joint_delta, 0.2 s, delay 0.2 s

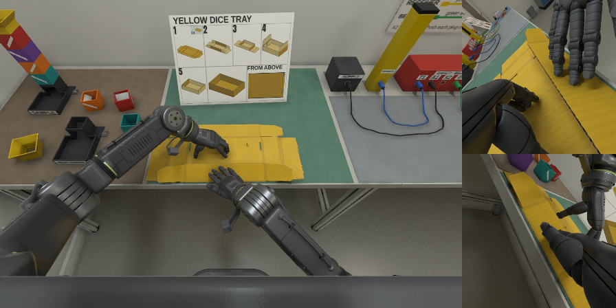R joints -3 14 -43 117 -1 -66 13, 362 10 809, 6 4 -100, 83 55 7, 25, tips 47 87 63, 22 121 81, 6 129 86, -15 124 78, -34 103 72. L joints 40 26 -53 76 77 -64 -58, 505 66 814, 1 -1 -100, -6 100 -1, 81, tips 13 11 103, 18 -89 104, 1 -92 105, -11 -90 102, -24 -88 86. Torso joints 769. Base. Head 0 57. Camera 117 -1 1426, 54 0 -84, 0 -100 0

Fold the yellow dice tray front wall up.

R512490502483507481499501t500500500i500501499m495501496r501496505l500500500 L501496494491495496498500t500500501m506508502r500500500 T499 B500500500 E500500
